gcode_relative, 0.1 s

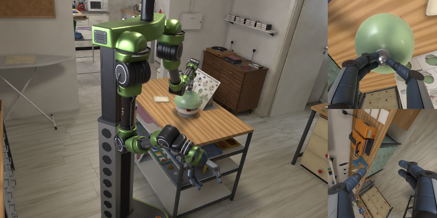R 503 -363 384, 61 -12 -78, -79 0 -62, 72, tips 0 -45 145, 12 44 147, -12 44 147. L 72 820 244, 3 -7 -100, -37 93 -7, 17, tips 0 18 145, 12 -16 146, -12 -16 146. Base. Camera 578 -1159 1093, -30 83 -47, 92 38 9

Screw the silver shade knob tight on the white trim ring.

T1 G91 G1 X0.0 Y0.0 Z0.0 A0.0 B0.0 C0.0 S71.9
T2 G91 G1 X-0.3 Y-0.6 Z0.0 A0.0 B-0.3 C11.5 S21.2
T2 M100 (thumb) 0.0 1.3 0.1
